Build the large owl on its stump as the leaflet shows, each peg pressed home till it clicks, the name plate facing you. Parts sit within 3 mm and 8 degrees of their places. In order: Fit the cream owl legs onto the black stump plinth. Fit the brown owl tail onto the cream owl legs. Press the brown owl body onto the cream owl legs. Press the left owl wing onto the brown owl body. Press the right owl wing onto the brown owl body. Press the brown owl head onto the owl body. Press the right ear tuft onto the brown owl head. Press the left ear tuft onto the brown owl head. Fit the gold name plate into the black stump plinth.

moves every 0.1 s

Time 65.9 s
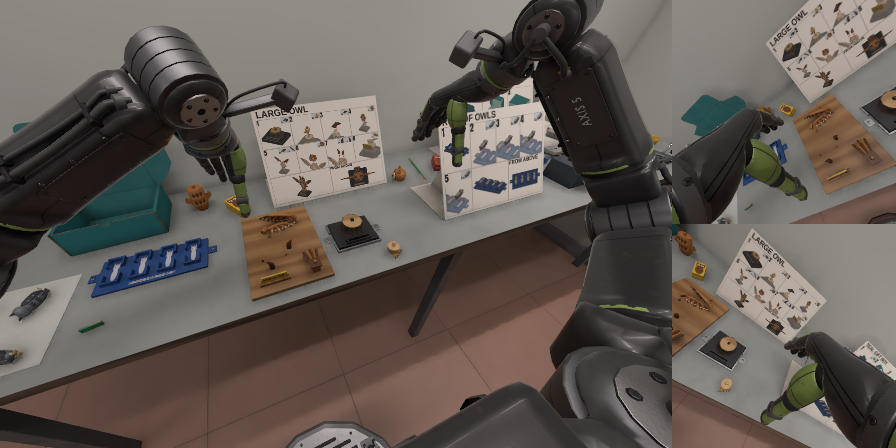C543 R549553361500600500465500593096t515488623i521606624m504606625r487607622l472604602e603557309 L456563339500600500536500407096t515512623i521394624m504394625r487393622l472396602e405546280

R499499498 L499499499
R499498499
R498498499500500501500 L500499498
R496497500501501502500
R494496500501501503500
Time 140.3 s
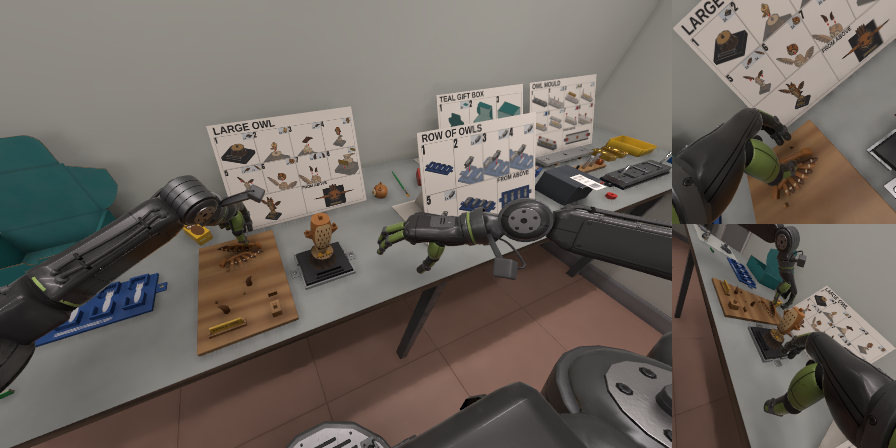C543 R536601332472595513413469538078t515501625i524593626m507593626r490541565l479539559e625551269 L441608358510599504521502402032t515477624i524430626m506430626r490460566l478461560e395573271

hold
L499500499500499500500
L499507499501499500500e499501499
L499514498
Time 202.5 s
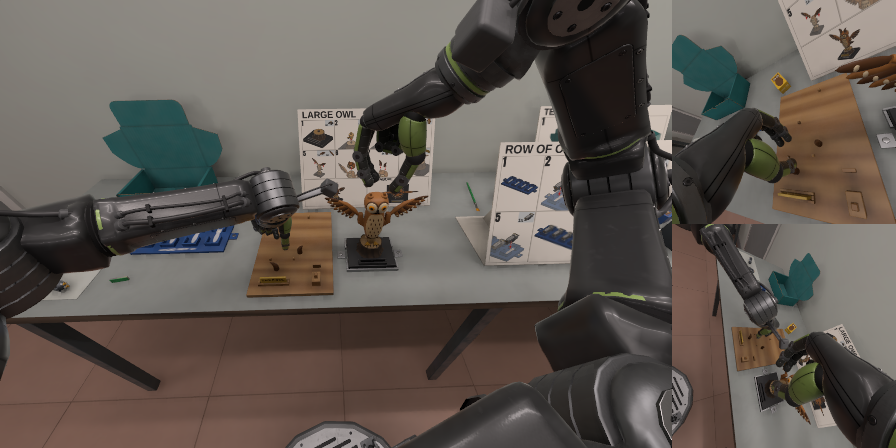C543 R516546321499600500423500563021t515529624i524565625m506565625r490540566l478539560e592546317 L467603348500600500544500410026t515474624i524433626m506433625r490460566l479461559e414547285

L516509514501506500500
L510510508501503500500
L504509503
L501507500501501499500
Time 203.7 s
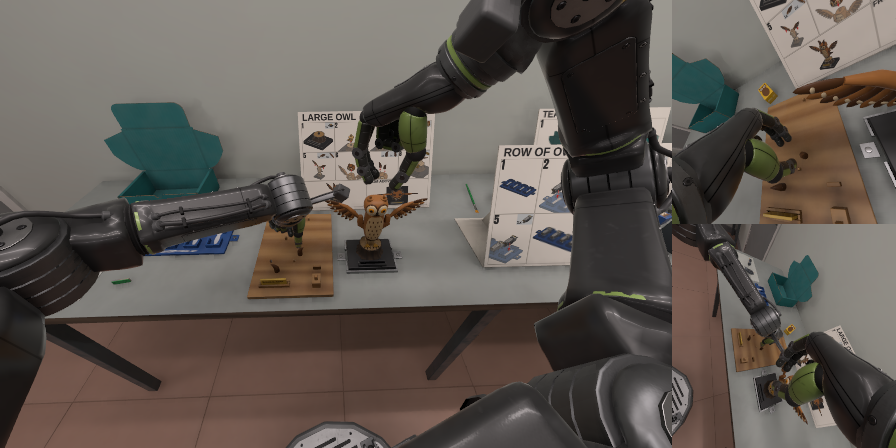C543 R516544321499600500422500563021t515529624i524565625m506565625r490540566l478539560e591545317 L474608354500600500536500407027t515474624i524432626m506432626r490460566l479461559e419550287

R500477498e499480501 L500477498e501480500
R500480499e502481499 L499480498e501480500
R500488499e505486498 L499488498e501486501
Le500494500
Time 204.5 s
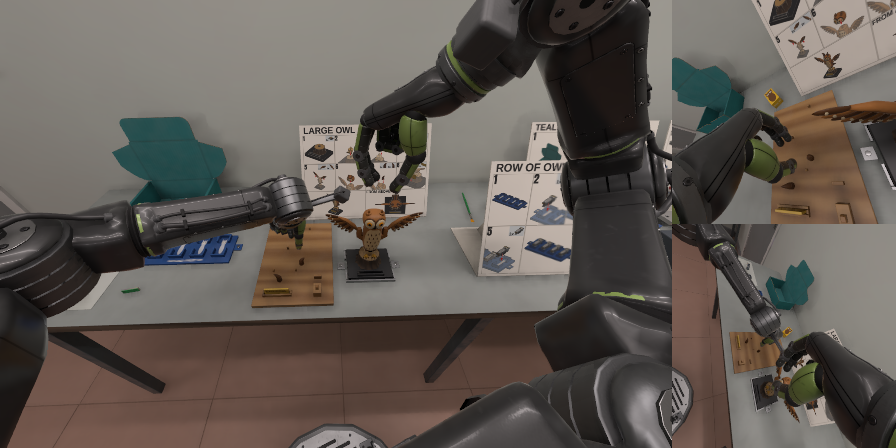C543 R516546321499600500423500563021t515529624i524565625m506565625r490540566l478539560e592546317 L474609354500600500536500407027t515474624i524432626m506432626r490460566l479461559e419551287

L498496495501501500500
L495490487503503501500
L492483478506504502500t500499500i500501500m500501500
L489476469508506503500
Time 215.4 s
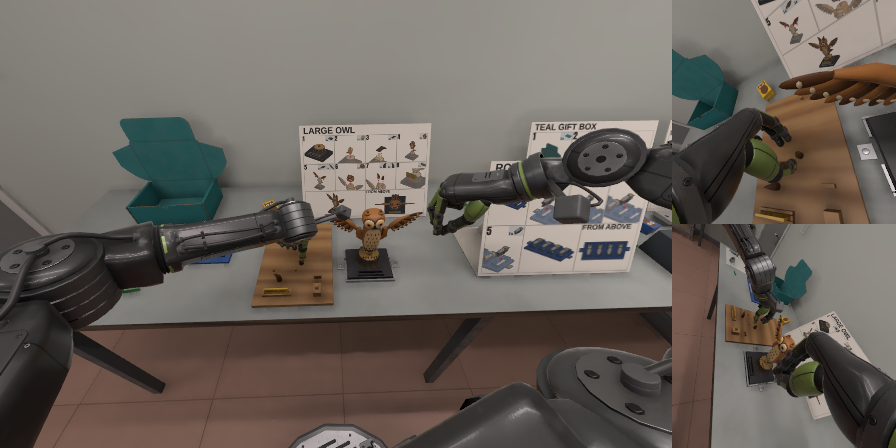C543 R550579331486599510417483554000t515542624i523550625m507549625r490543556l478541551e624537258 L475621355501600501538501408027t515474625i524433625m506433625r490460566l478461560e421558288

hold
hold
R499499499500500500500
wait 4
R498499498
hold
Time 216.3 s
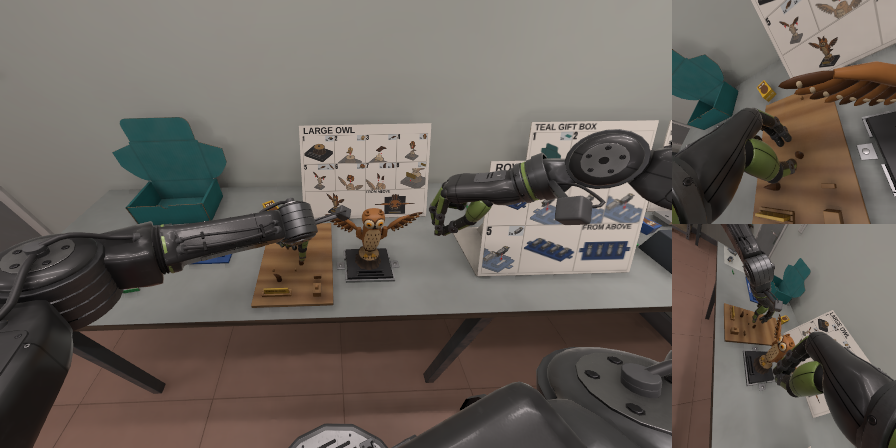C543 R550579331486599510418483554000t515542624i523550625m507549625r490543556l478541551e624536257 L474621354501600501538501408027t515474625i524433625m506433625r490460566l478461560e421558288

hold
hold
L500507499499501500500
L500515499
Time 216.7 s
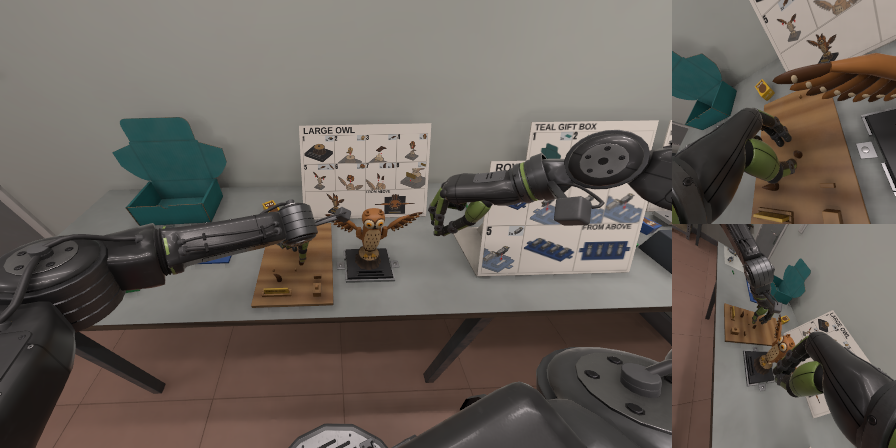C543 R550579331486599510418483554000t515542624i523550625m507549625r490543556l478541551e624536257 L475623355500600500538500407027t515474625i524433625m506433625r490460566l478461560e421559288

L500517499500501500500e503507500
L500515499
L500511499
L500508499
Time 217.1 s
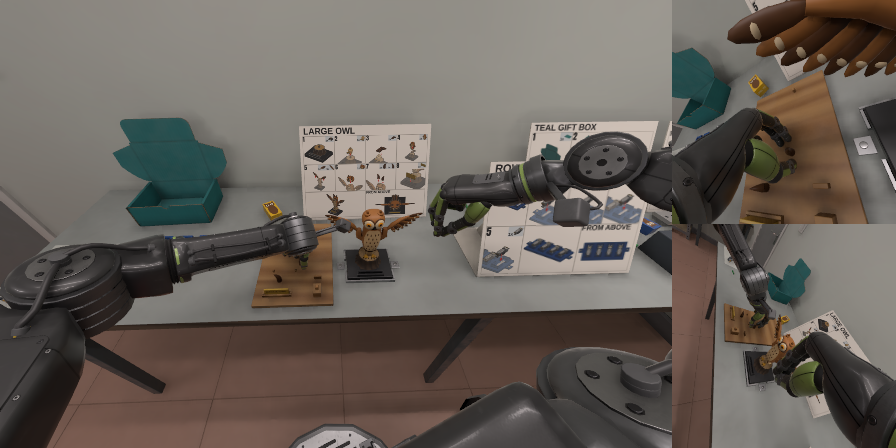C543 R550579331486599510418483554000t515542624i523550625m507549625r490543556l478541551e624536257 L475630355500600500537500407027t515474625i524433625m506433625r490460566l478461560e422563288

L499503499
L499500499
Lt500494500i500505500m500505500
hold
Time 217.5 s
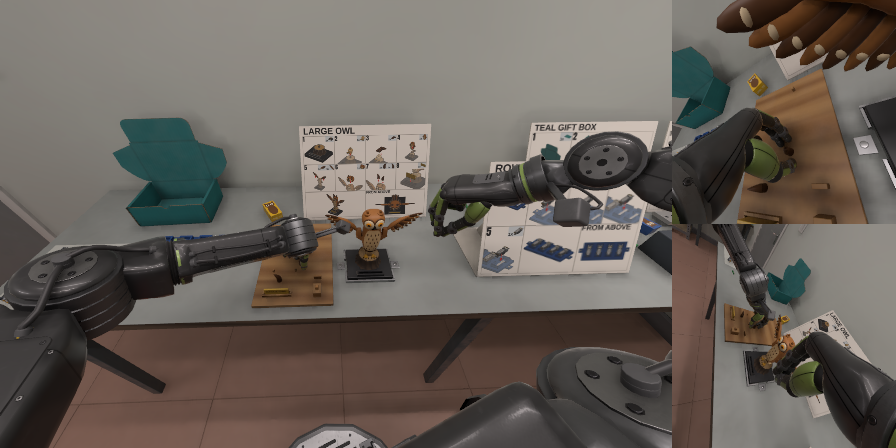C543 R550579331486599510418483554000t515542624i523550625m507549625r490543556l478541551e624536257 L475631355500600500537500407022t515472625i524435626m506435625r490460566l478461560e422564288

Lt500494500i500506500m500505500
Lt500495500i500506500m500505500
Lt500495500i500506500m500505500
Lt500495500i500506500m500505500
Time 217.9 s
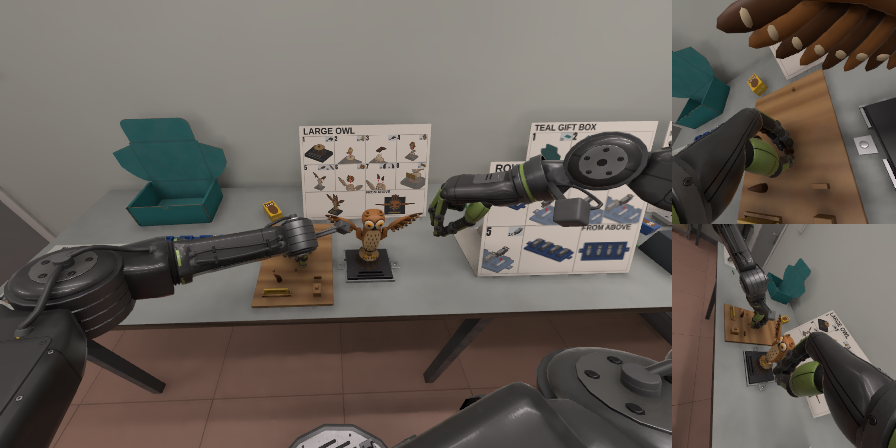C543 R550579331486599510418483554000t515542624i523550625m507549625r490543556l478541551e624536257 L475631355500600500537500407009t515465625i524442626m506441626r490460566l478461560e422564288

Lt500495500i500506500m500505500
Lt500499500i500506500m500501500
Lt500494498i499502499m500502499l501500499
Lt501489496i499503498m500504497r500500498l501500498
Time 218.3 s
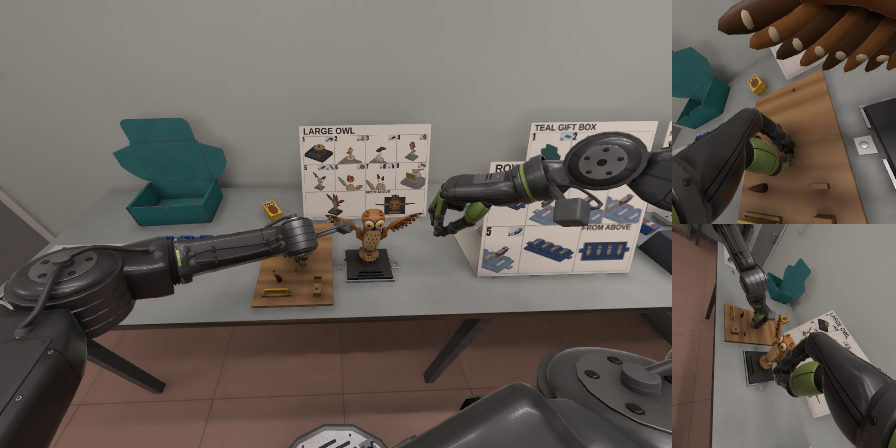C543 R550579331486599510418483554000t515542624i523550625m507549625r490543556l478541551e624536257 L475631355500600500537500407006t515465625i524445626m506442626r490460566l479461560e422564288

Lt501487496m500505497r500500497l501500497
Lt501491497r500500497
Li499504498r500500497l501500497
Lm499505498r500500497
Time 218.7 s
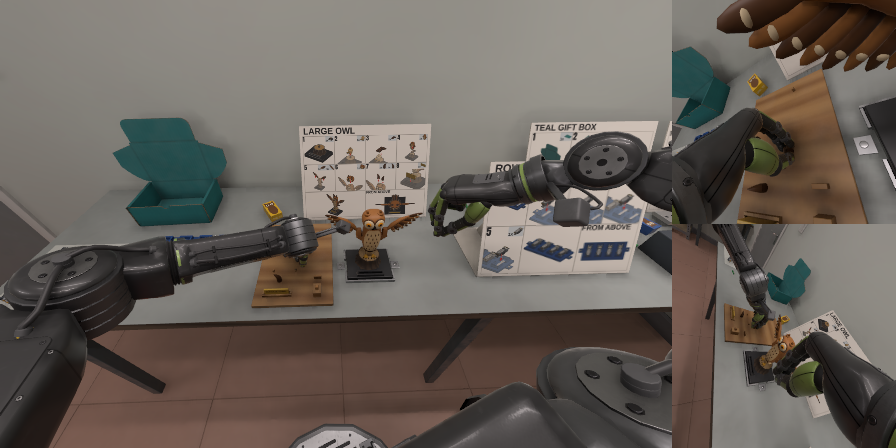C543 R550579331486599510418483554000t515542624i523550625m507549625r490543556l478541551e624536257 L475631355500600500537500407005t515463624i524445626m507442625r490460563l479461557e422564288

Lr500500497l500500498
L500497498r500500497l500500498
L499488498500501500500l500500498
L498479498500503500500t501491497m500505498r500499497l500499498
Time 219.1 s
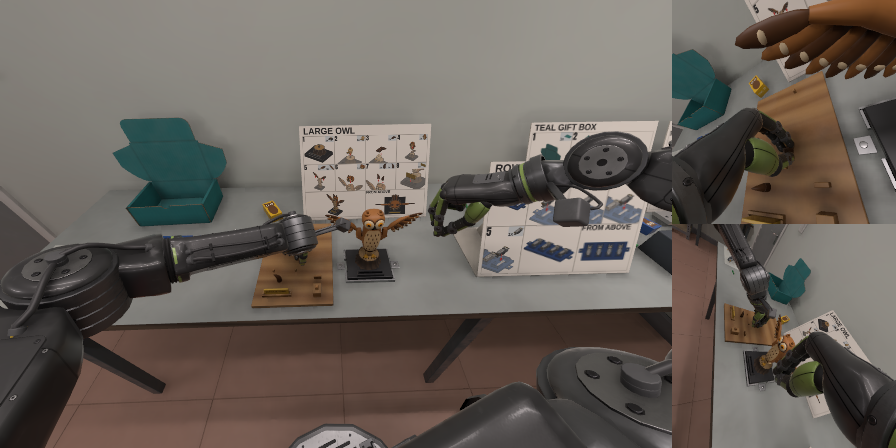C543 R550579331486599510418483554000t515542624i523550625m507549625r490543556l478541551e624536257 L475628354500600500536500407005t515463624i524445625m506442625r490460559l479461553e422563288

L496476495500509500500l500499498
L494477492500514500500i498505499m500506498
L493480491500516500500t500491497r500499499l500499499e478484492
L493483490500518500500l500499499
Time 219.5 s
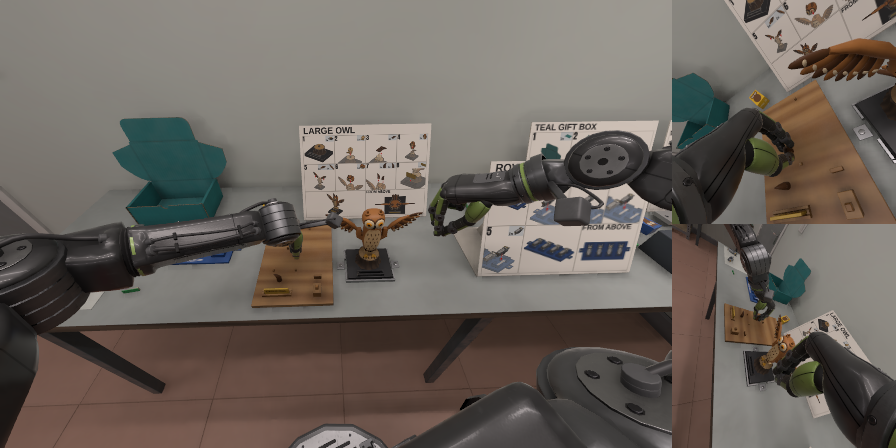C543 R550579331486599510418483554000t515542624i523550625m507549625r490543556l478541551e624536257 L472618351500600500515500401005t515463624i523445626m506442626r490459557l478459552e414556285

L493485489500518500500t500490497i499505498m500506497r499499499
L494485490501518499500r499499499
L493486490500518499500
L493486490500517500500t501489496r500498499
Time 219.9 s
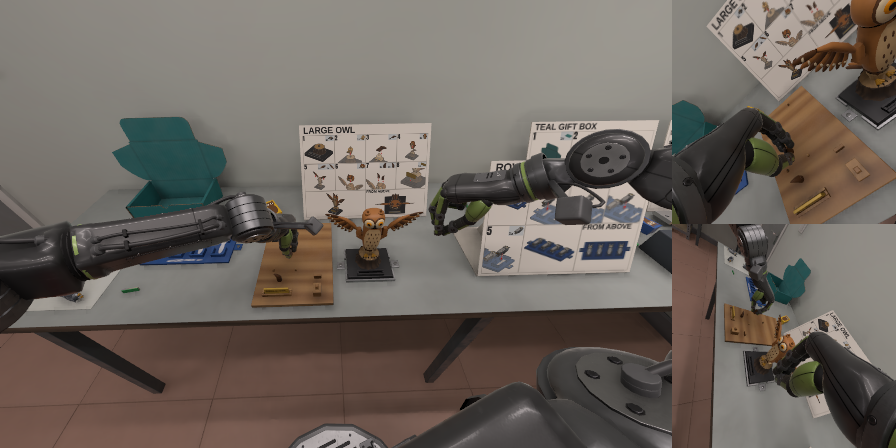C543 R550579331486599510418483554000t515542624i523550625m507549625r490543556l478541551e624536257 L470612347500600501487501401005t515464624i524445625m506443625r490458556l478459551e404552280

L493486490500518500500t501488496e484489489
R500499499e501501500 L493486491500518500500
L492486491500518500500
L492486490500518500500
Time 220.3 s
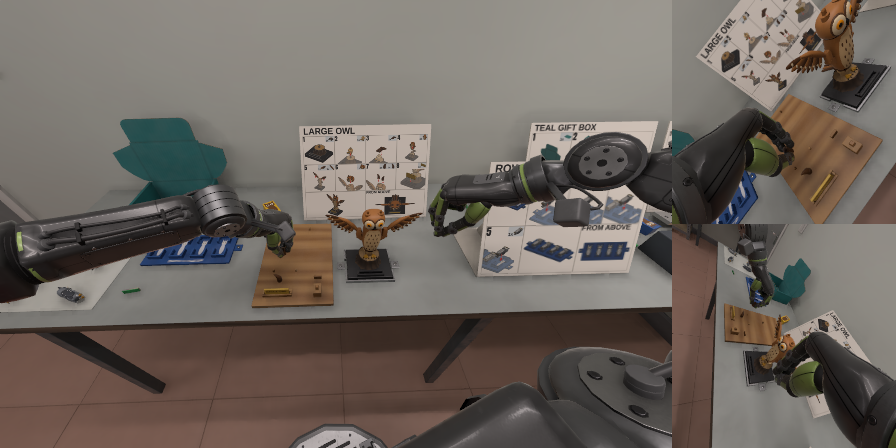C543 R550580331486599510418483554000t515542624i523550625m507549625r490543556l478541551e625537257 L467607344500600501461501408004t515463624i524445625m506442625r490457556l478459551e397549275

L493485490500518500500
L493486490500518500500
L493486491500519499500
L492486491500519500500
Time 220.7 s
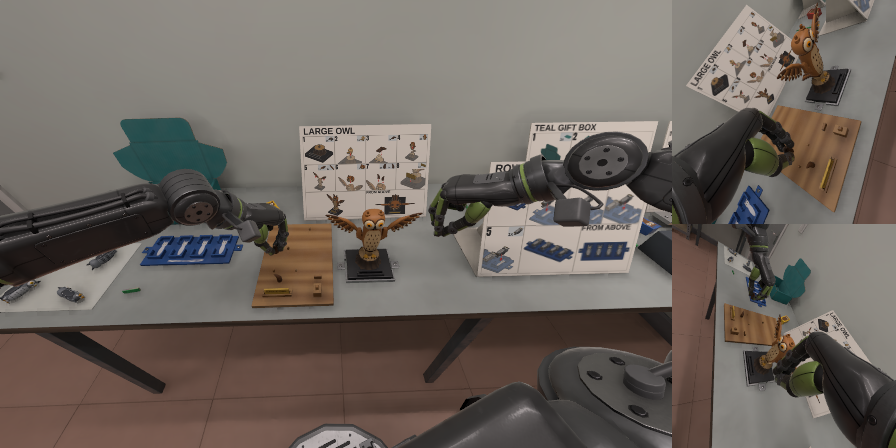C543 R550579331486599510418483554000t515542624i523550625m507549625r490543556l478541551e625537257 L464602340501600501439501421004t515463624i524445625m506442625r490457556l478459551e392548271

L492486491500518500500
L493487490500518500500
L493487490500518500500
L492486491500518500500
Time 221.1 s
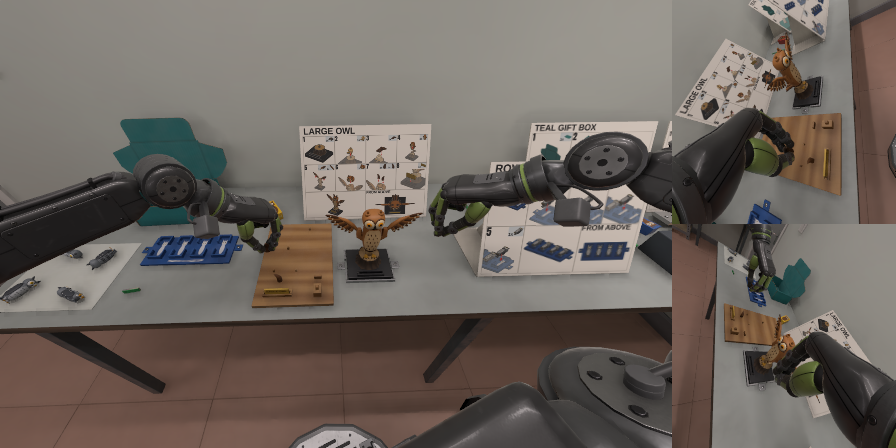C543 R550579331486599510418483554000t515542624i523550625m507549625r490543556l478541551e625537257 L461595336501600501418501443004t515463624i524445625m506442625r490457556l478459551e389550268

L493486491500519500500
L493486490500519500500t500489497i499505498
L493486490500518500500e501498501
L492486491500518500500
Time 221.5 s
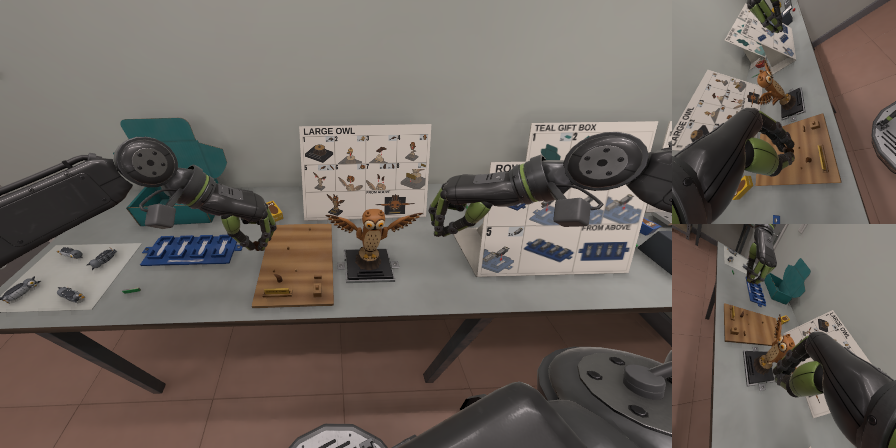C543 R550580331486599510418483554000t515542624i523550625m507549625r490543556l478541551e625537257 L458589332501600501405501468004t515463624i524445625m506442625r490457556l478459551e389551268

L492486491500519500500
L493486490500519500500
L493486490500518500500
L493486490500518500500
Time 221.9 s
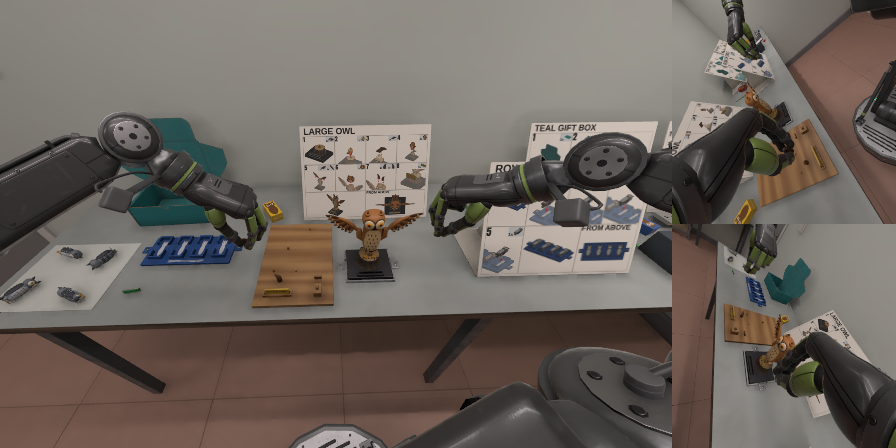C543 R550580331486599510418483554000t515542624i523550625m507549625r490543556l478541551e625537257 L455584329501600501400502493004t515463625i524445625m506442625r490457556l478459551e390551269

L493486491500518500500
L493486491500517500500
L494488491499516501500e507491505
L495490492499513501500
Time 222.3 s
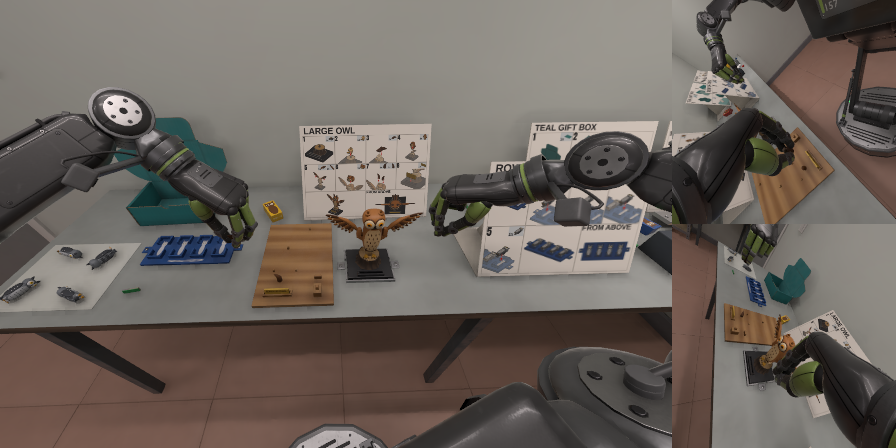C543 R550579331486599510418483554000t515542624i523550625m507549625r490543556l478541551e625537257 L452578325501600501402501522004t515463625i524445625m506442625r490457556l478459551e392548271

L496492494500510500500
L497493496500507500500
L497495497500505500500
L498497497500504500500
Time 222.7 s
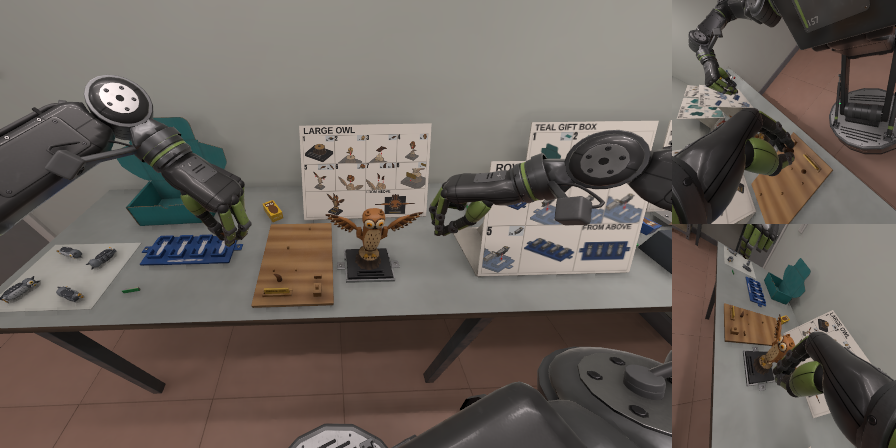C543 R550579331486599510418483554000t515542624i523550625m507549625r490543556l478541551e625537257 L451575324502600501405501532004t515463625i524445625m506442625r490457556l478459551e394547273

hold
L499499498
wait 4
L499499499
hold
hold
B500500499
B501501494
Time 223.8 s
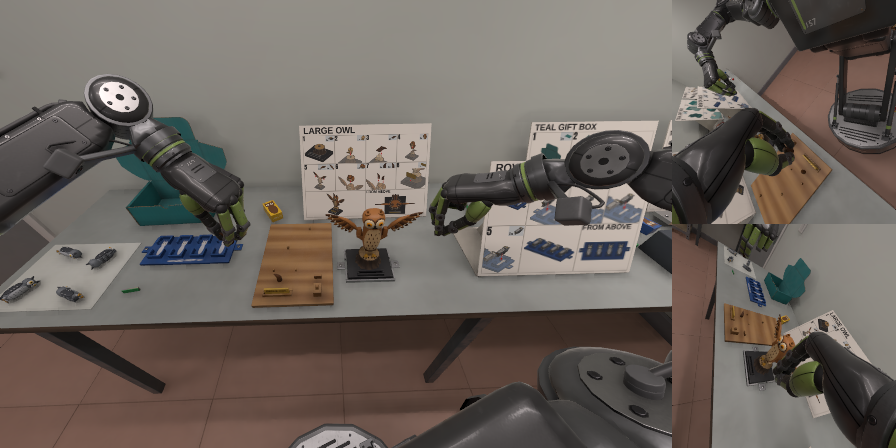C543 R550579331486599510418483554000t515542624i523550625m507549625r490543556l478541551e625537257 L451575324501600500406501533004t515463625i524445625m506442625r490457556l478459551e394547273

B502502483
B504504470
B505505458
B507506449
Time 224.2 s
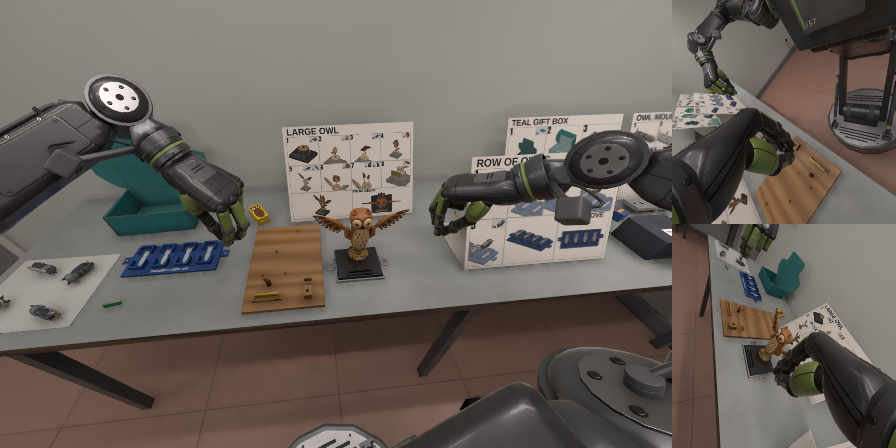C543 R550579331486599510418483554000t515542624i523550625m507549625r490543556l478541551e625537257 L451575324501600500406501533004t515463625i524445625m506442625r490457556l478459551e394547273

B508507440
L499499499 B509508433
B510509428
B510509426
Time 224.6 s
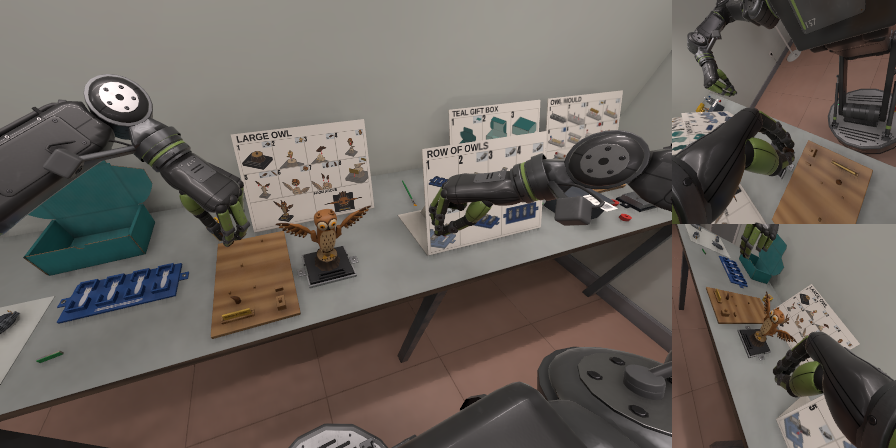C543 R550579331486599510418483554000t515542624i523550625m507549625r490543556l478541551e624537257 L450575324501600500406501533004t515463625i524446625m506442625r490457556l478459551e394547273

B510509424
B510509426
B509509430
B509508435
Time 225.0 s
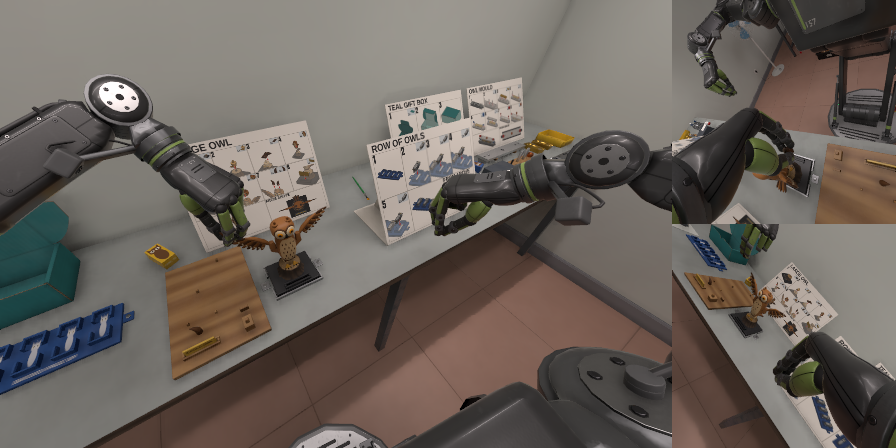C543 R550579331486599510418483554000t515542624i523550625m507549625r490543556l478541551e625537257 L451575324501600500406501533004t515463625i524446625m506442625r490457556l478459551e394547273

B508507442
B506506451
B505504462
B504503473
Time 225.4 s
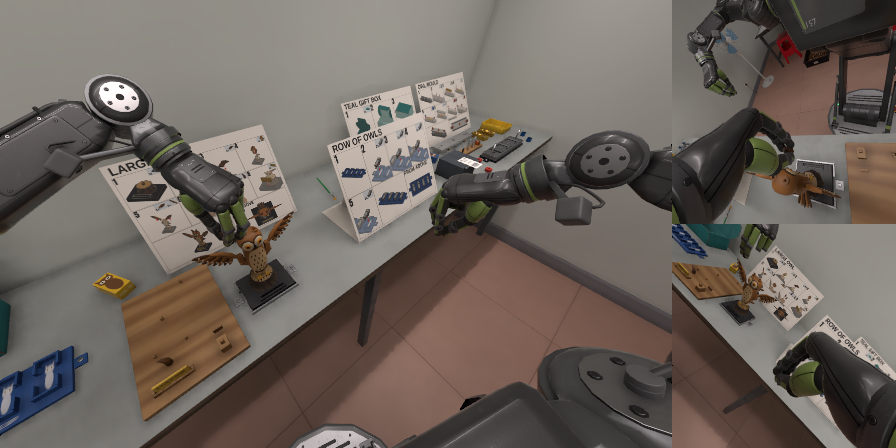C543 R551579331486599510418483554000t515542624i523550625m507549625r490543556l478541551e625537257 L451575324501600500406501533004t515463625i524446625m506442625r490457556l478459551e394547273

B502502485
hold
hold
R491504499 L496500507t500489496i499503499m499507497 B500500500
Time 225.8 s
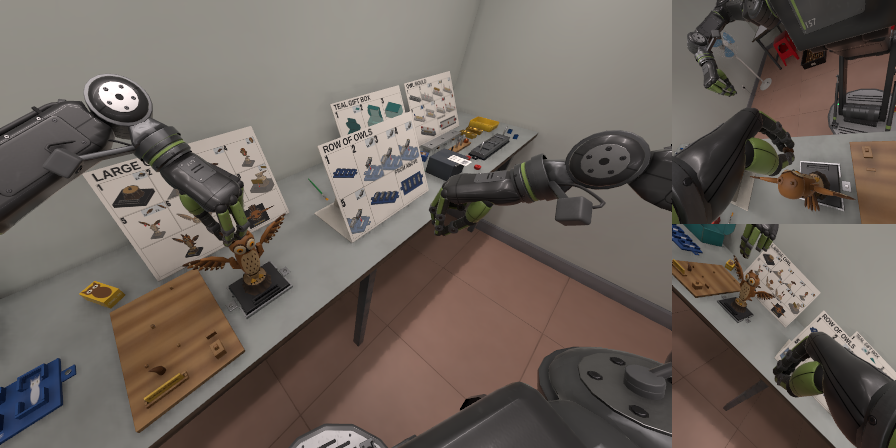C543 R550579331486599510418483554000t515542624i523550625m507549625r490543556l478541551e625537257 L451575324501600500406501533004t515463625i524446625m506442625r490457556l478459551e394547273

R481510500501499501500t501506498i499497499m499497499 L492502516501501500500
R472517502501499502500t500503499i500499499m499500499r500499502l500499501 L489504522
R465522503501499502500t500498500i501505500m500505500r500499504l501498506 L488506523
R460524504502498503500t500494500i501507500m500509500r500498508l501498505 L491508517501501500500
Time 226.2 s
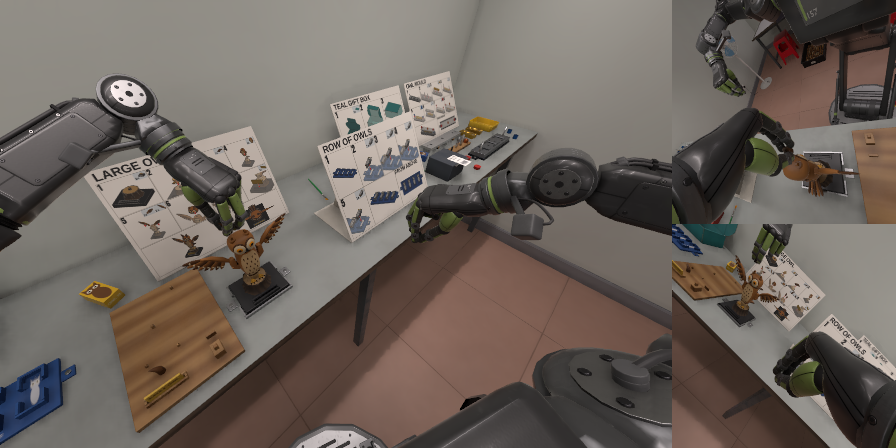C543 R541585332484598511417481553000t515542624i523550625m506550625r490542557l478541552e624540267 L447577331502600501406501534004t515462624i524445625m506442625r490457556l478459551e400547277

R457525504503498503500i501507501r500499505 L495510510
R456525503503498503500t500493501i500507500m500507501l500500502 L497509504
R456526503502499503500t500494501i500506500m500506501r500500502l500500502 L499507500
R456526504502499503500m500504500 L499503498
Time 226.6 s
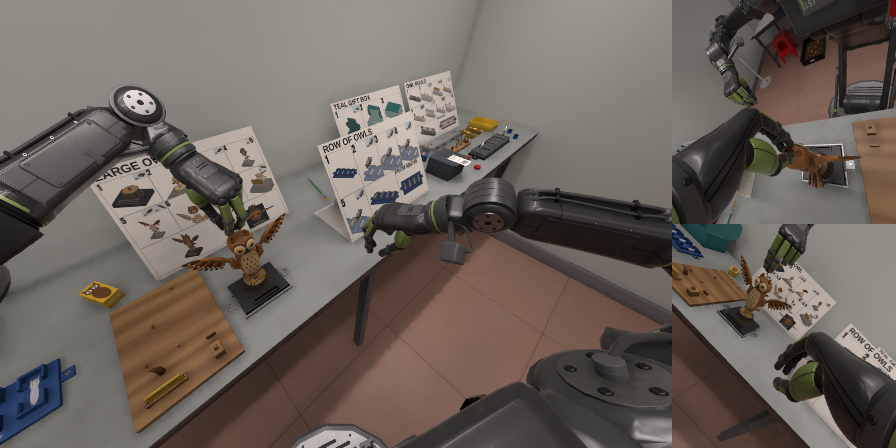C543 R520599335479597513417475550011t515534624i524560625m506561626r490541563l479539557e619556286 L445581336502600501406501535004t515462624i524445625m506442625r490457556l478459551e402549278

R458525504503498503500t500496500i500504500m500503500r500500502l500500502
R463522502503498503500
R470517502502499502500t500498500m500502500r500499501
R478513501r500499501
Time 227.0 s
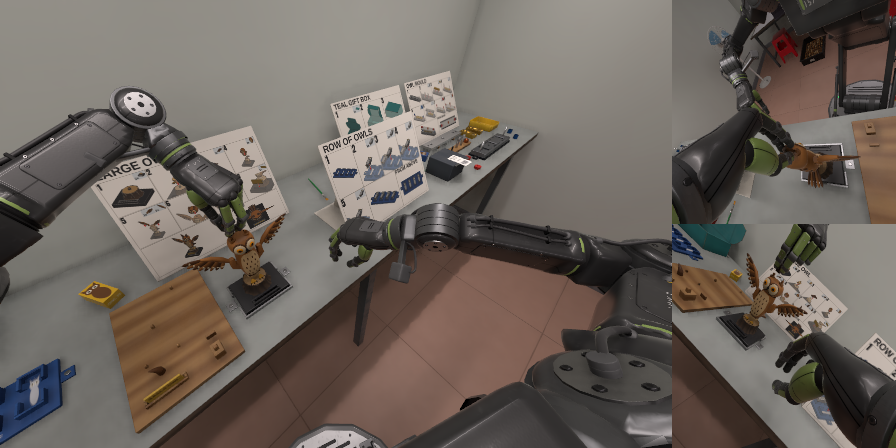C543 R504609337475596515417471547018t515530624i524564625m506564625r490541565l478539559e609574298 L445582335501600502406501535004t515462624i524445625m506442625r490457556l478459551e402549278

R484510500501500501500t500499500i500501500
R488506500
R491504499501499501500
hold
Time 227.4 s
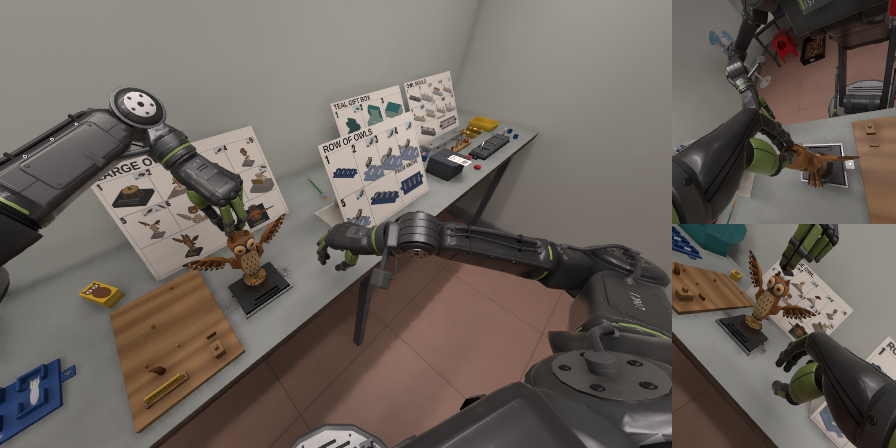C543 R498612338473595516417469546020t515529625i524565625m506565625r490540566l478539559e604580301 L445582335501600502406501535004t515462624i524445625m506442625r490457556l478459551e402549278

hold
hold
R499499499
hold
L498501497502499499500
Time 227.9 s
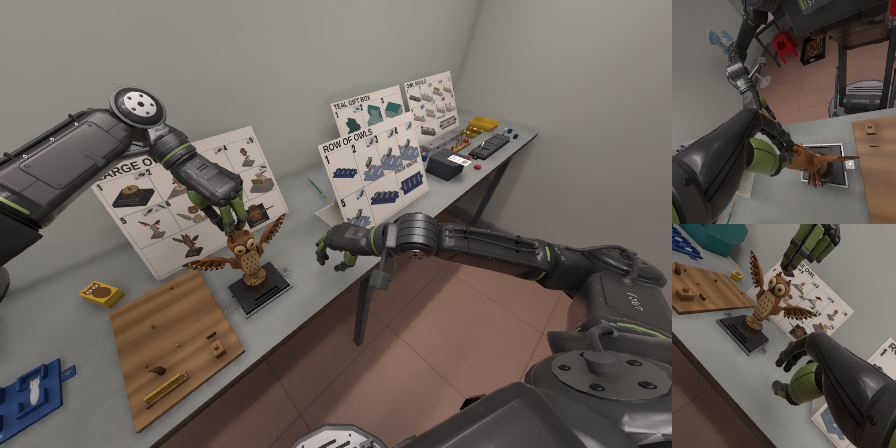C543 R498613338473595516417469546020t515529625i524565625m506565625r490540566l478539559e604580301 L445582335501600502406501535004t515462624i524445625m506442625r490457556l478459551e402549278

L497503496503499499500
L498502496502500499500
L499501497
L500501499
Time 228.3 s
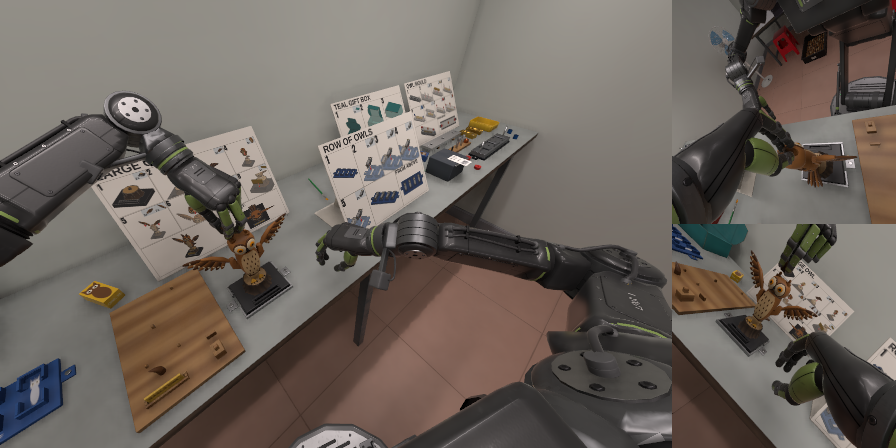C543 R498613338473595516417469546020t515529625i524565625m506565625r490540566l478539559e604580301 L445583335503600504406501534004t515462624i524445625m506442625r490457556l478459551e399550277

L500502499
Lt499491497i499505498m500508496
L499501498
L499502499
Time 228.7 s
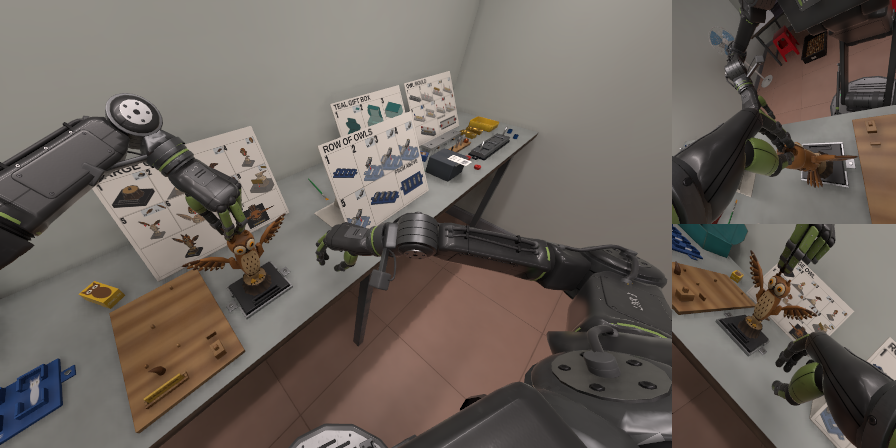C543 R498613338473595516417469546020t515529625i524565625m506565625r490540566l478539559e604580301 L445584335503600504406501534004t514463624i524446625m506443625r490457556l478459551e399551276

L499503499
L500504499e500500499
L499499499t501489496i499502499m500507497e501501500
Le501502500
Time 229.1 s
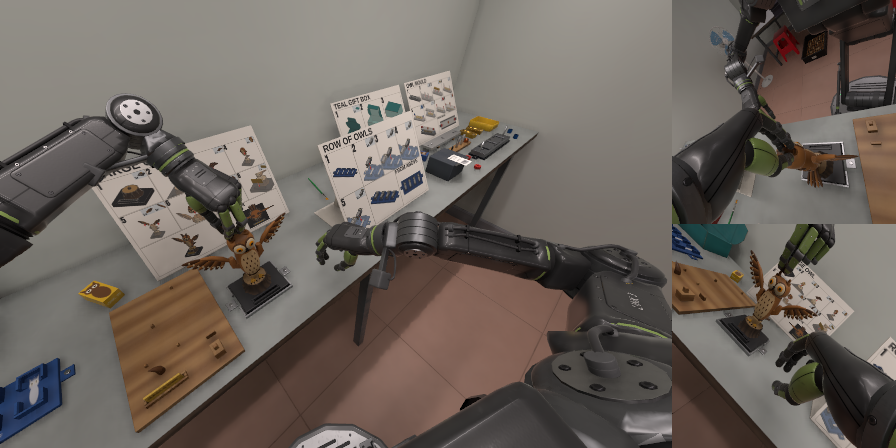C543 R498612338473595516417469546020t515529625i524565625m506565625r490540566l478539559e604580302 L445583335503600505406501534004t514464624i524447624m506443625r490457556l478459551e399550277

hold
hold
hold
hold
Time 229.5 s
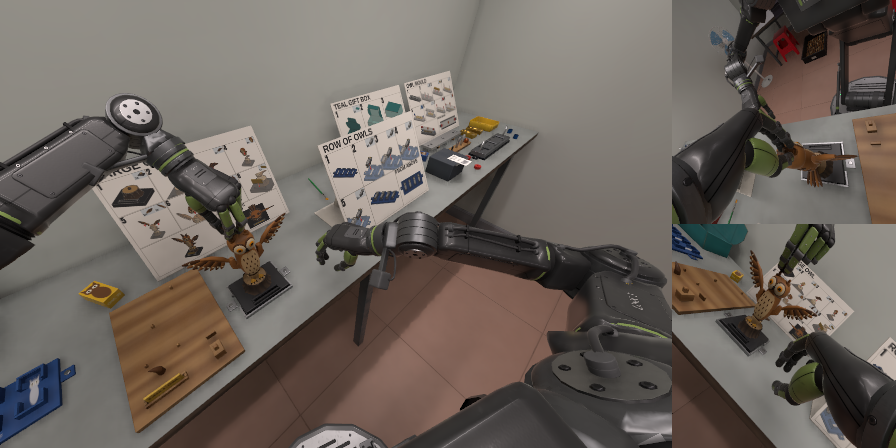C543 R498612338473595516417469546020t515529625i524565625m506565625r490540566l478539559e604580302 L445583335503600504406501534004t514463624i524446625m506443625r490457556l478459551e399551277

L500499498
L500498498
L499497498
L499497498501500499500
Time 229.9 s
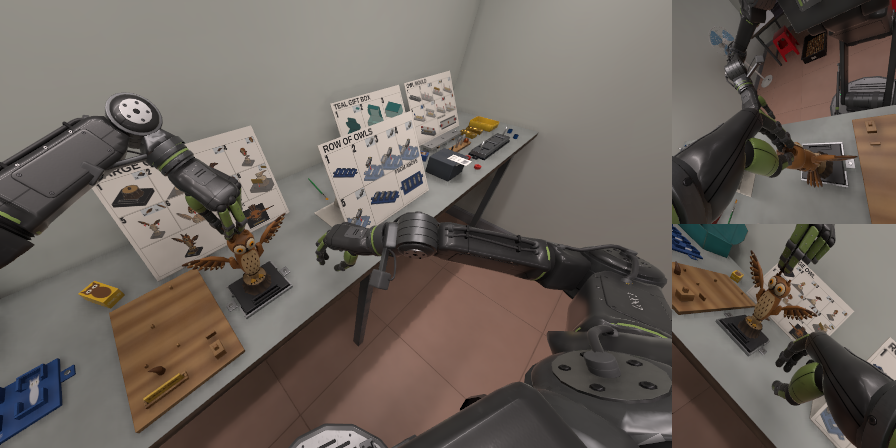C543 R498612338473595516417469546020t515529625i524565625m506565625r490540566l478539559e604580301 L445583335503600504406501534004t514463624i524446625m506443625r490457556l478459551e399551276

L499497497501499499500
hold
L499500498
L499501499
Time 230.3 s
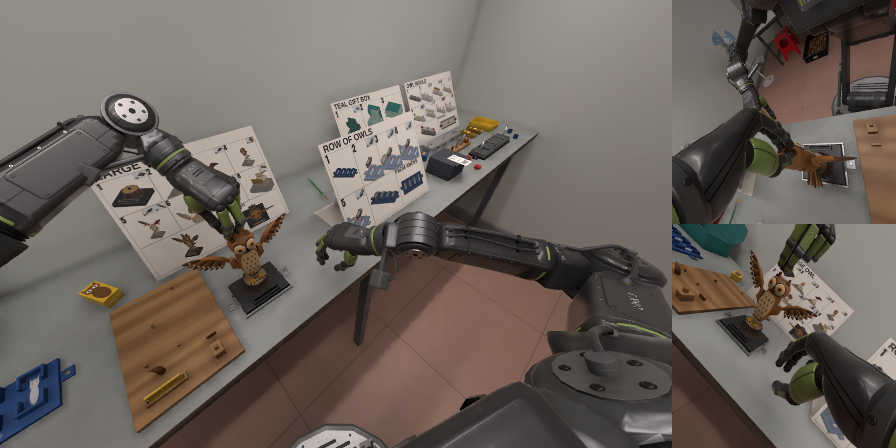C543 R498612338473595516417469546020t515529625i524565625m506565625r490540566l478539559e604580302 L445583334503600505406501533004t514463624i524446625m506443625r490457556l478459551e398551276

L499501499
L499501499
L499501498
L499502498
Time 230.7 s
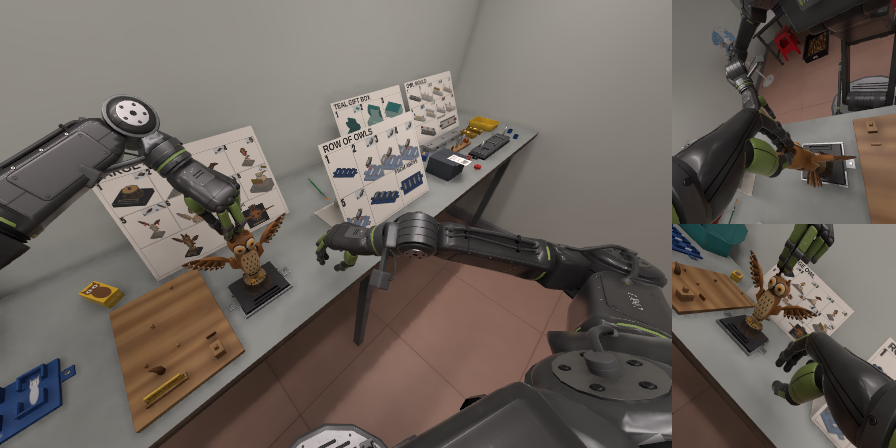C543 R498612338473595516417469546020t515529625i524565625m506565625r490540566l478539559e604580301 L444583334503600505406502533004t514463624i524446625m506443625r490457556l478459551e398551276

L499503499
L500504499
L499499499
hold
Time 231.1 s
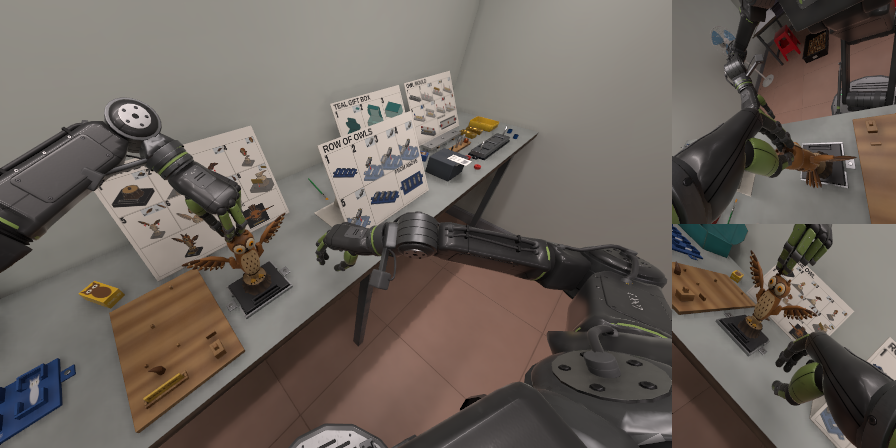C543 R498612338473595516417469546020t515529625i524565625m506565625r490540566l478539559e604580302 L445585335503600505406502533004t514463624i524445625m506443625r490457556l478459551e398552276

hold
hold
hold
hold
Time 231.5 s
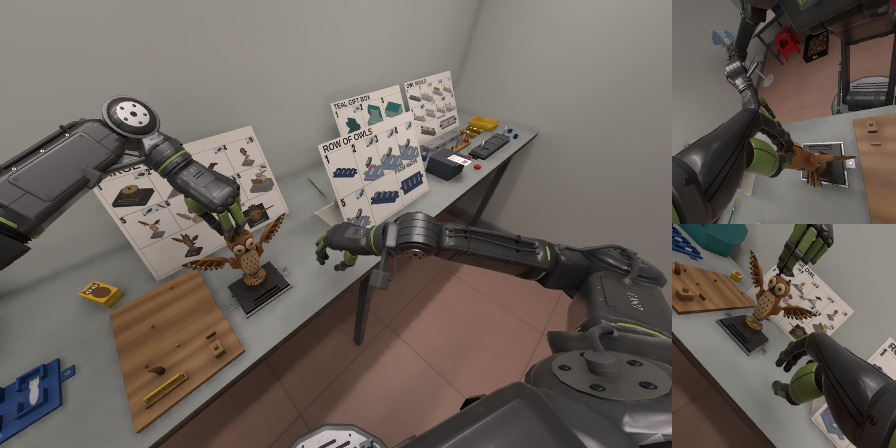C543 R498612338473595516417469546020t515529625i524565625m506565625r490540566l478539559e604580301 L444584335503600505406502533004t515463624i524445625m506443625r490457556l478459551e398552276

Lt501489497i499504499m500508496
L499500498t501488497
L499501498i499505499
L499502498
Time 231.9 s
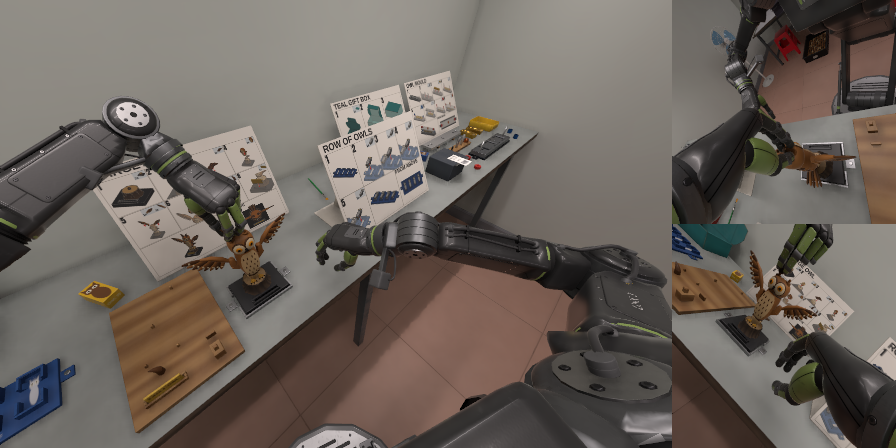C543 R498612338473595516417469546020t515529625i524565625m506565625r490540566l478539559e604580301 L444584335503600505406502533004t515463624i524445625m506442625r490457556l478459551e398552276

hold
L499503499
L499503499
L499503498
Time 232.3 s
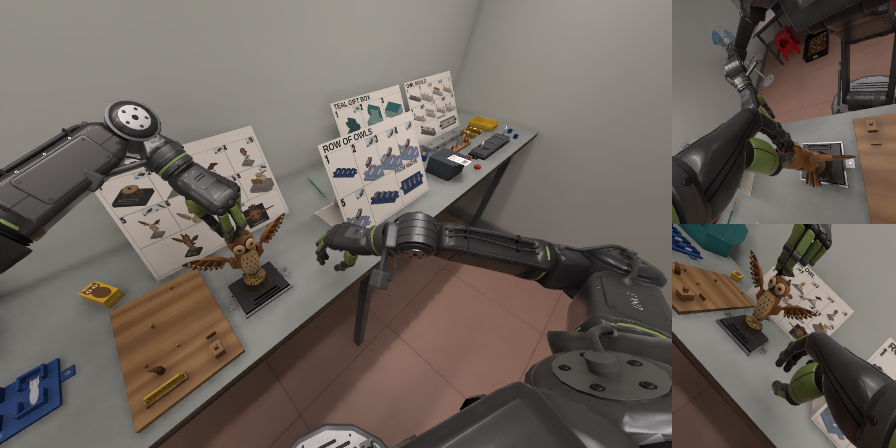C543 R498612338473595516417469546020t515529625i524565625m506565625r490540566l478539559e604580302 L444585335504600505406502533004t515463624i524446625m506442625r490457556l478459551e398552276

L499503498
L499503498
hold
L499503499
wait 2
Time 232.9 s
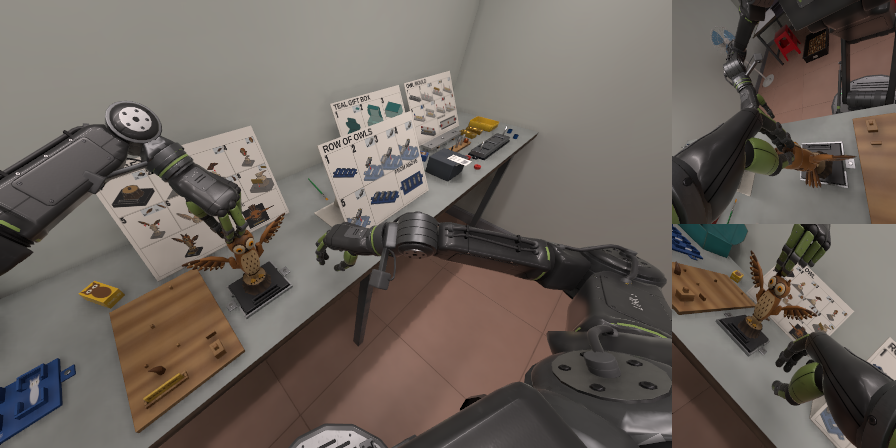C543 R498612338473595516417469546020t515529625i524565625m506565625r490540566l478539559e604580302 L444586335504600505406502533004t515463625i524446625m506442625r490457556l478459551e398553276

L499493499500499501500
L499486499500497501500
L500486499500492500500
L501492499500486500500
